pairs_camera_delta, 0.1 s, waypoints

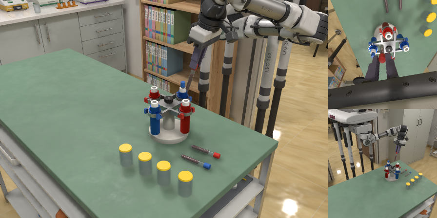R 96 -138 912, -22 76 62, -58 40 -71, 15. Base. Camera 608, 0 -87 -50

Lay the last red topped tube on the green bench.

position x=+49 y=+57 z=-1 rotation rx=+4.4 ry=-2.8 rz=+5.0 grip=-2 | base forward=+0 left=+1 turn_left=+0.0
